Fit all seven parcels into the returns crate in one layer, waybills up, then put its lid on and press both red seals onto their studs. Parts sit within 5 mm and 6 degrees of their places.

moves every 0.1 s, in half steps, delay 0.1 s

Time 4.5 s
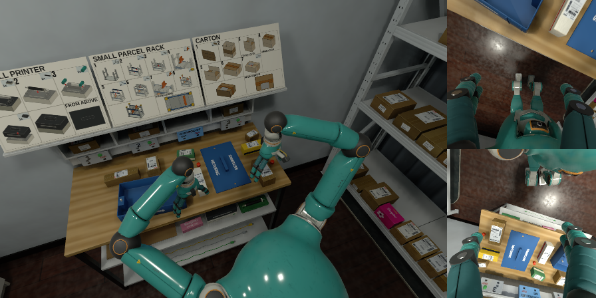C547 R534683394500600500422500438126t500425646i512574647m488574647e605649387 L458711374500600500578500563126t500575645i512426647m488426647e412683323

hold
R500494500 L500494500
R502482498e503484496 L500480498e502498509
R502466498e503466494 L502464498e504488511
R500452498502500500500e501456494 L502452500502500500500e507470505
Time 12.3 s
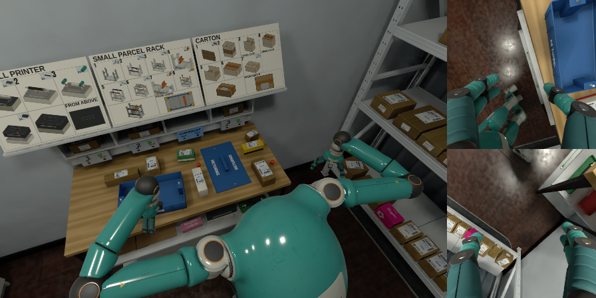C547 R624749437500600500412500548126t500425646i512574647m488574647e666694374 L421711358483598501506500600073t500546646i512455646m488455646e406664287

B507495493
B508494493
B509494493
B509494493
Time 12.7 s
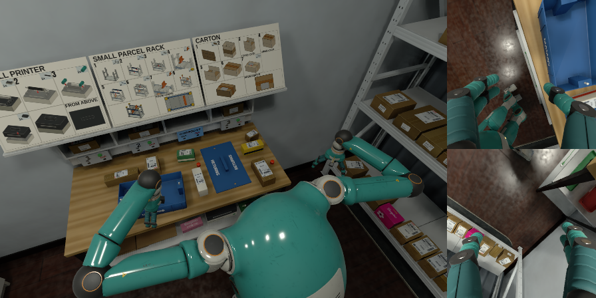C547 R627749439500600500413500549126t500425646i512574647m488574647e667694376 L422711364483598502508500600073t500546646i512455646m488455646e406664294

B508494492
B508494492
B509493492
B509493492
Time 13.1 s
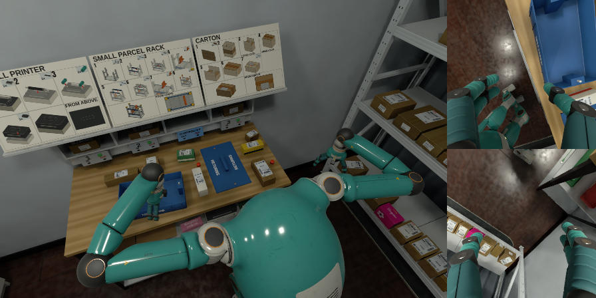C547 R630749441500600500414500551126t500425646i512574647m488574647e668694377 L423711371483598502510500600073t500546646i512455646m488455646e406664301

B509494493
B509494493
B508494493
B508494493
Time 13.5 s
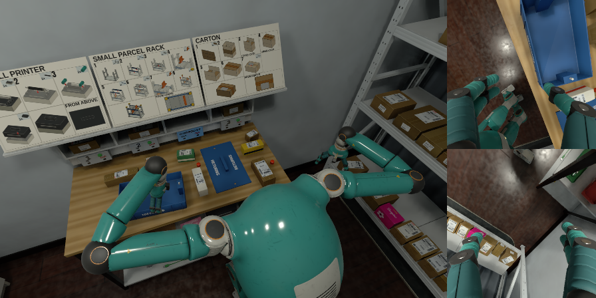C547 R632749444500600500415500553126t500425646i512574647m488574647e670694379 L424711379483598502512500599073t500546646i512455646m488455646e405664309

B508494493
B507495493
B507495494
B506495495
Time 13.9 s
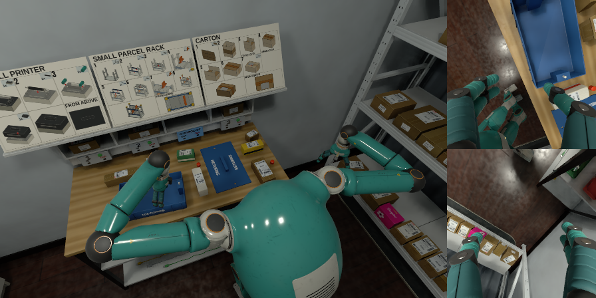C547 R635749446500600500416500555126t500425646i512574647m488574647e671694381 L426711385483598503514500599073t500546646i512455646m488455646e405664316

B506496495
B505497495
B505497496
B504497497
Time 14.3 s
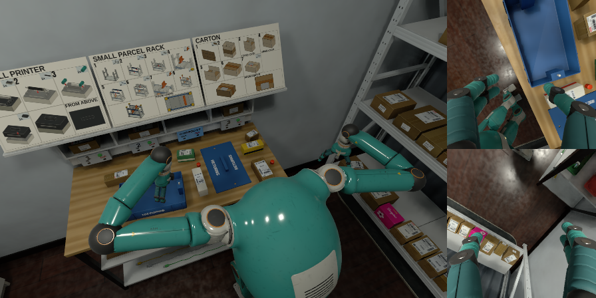C547 R637749448500600500417500556126t500425646i512574647m488574647e672694382 L427711390483598503516500599073t500546646i512455646m488455646e406664321

B503497497
B502498498
hold
hold
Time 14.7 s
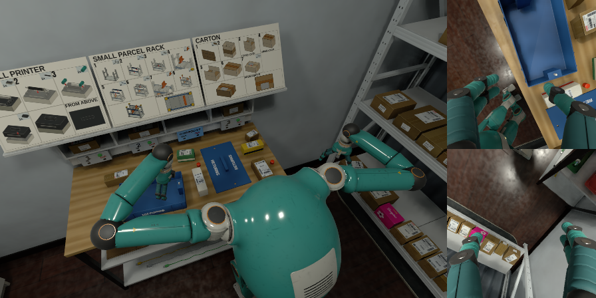C547 R639749449500600500418500557126t500425646i512574647m488574647e673694382 L428711393483598503516500599073t500546646i512455646m488455646e406664324

hold
hold
hold
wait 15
B500499495
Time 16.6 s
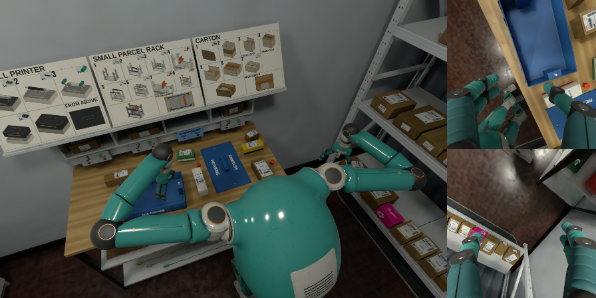C547 R639749449500600500418500557126t500425646i512574647m488574647e673694382 L428711393483598503516500599073t500546646i512455646m488455646e406664324

B499497482
B498494465
B498491449
B497489438
